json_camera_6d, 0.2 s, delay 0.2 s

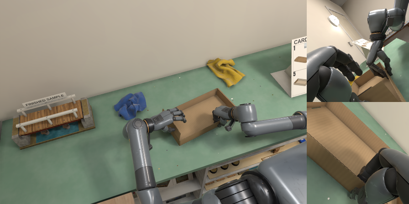R 314 106 1187, 6 62 78, -56 -62 54, 0, tips 17 39 123, 24 51 125, 6 50 123, -13 49 120. L 109 100 1098, 62 24 75, -64 70 31, 50, tips 17 -14 124, 27 -80 125, 6 -80 124, -16 -80 121. Camera 1027, -7 -63 -77
{"right": {"position": [0.314, 0.106, 1.187], "rotation": [-0.825, 0.470, -0.313, -0.562, -0.624, 0.543], "gripper": 0.000, "thumb": [0.017, 0.039, 0.123], "index": [0.024, 0.051, 0.125], "middle": [0.006, 0.050, 0.123], "ring": [-0.013, 0.049, 0.120]}, "left": {"position": [0.109, 0.100, 1.098], "rotation": [0.451, 0.672, -0.588, -0.640, 0.702, 0.311], "gripper": 0.050, "thumb": [0.017, -0.014, 0.124], "index": [0.027, -0.080, 0.125], "middle": [0.006, -0.080, 0.124], "ring": [-0.016, -0.080, 0.121]}}

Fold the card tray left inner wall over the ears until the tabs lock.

{"right": {"position": [0.316, 0.113, 1.196], "rotation": [-0.824, 0.473, -0.311, -0.561, -0.615, 0.554], "gripper": 0.000, "thumb": [0.022, 0.076, 0.102], "index": [0.022, 0.026, 0.112], "middle": [0.006, 0.044, 0.119], "ring": [-0.013, 0.045, 0.119]}, "left": {"position": [0.106, 0.100, 1.101], "rotation": [0.451, 0.670, -0.589, -0.639, 0.703, 0.311], "gripper": 0.049, "thumb": [0.016, -0.015, 0.123], "index": [0.027, -0.080, 0.125], "middle": [0.006, -0.081, 0.124], "ring": [-0.016, -0.080, 0.121]}}
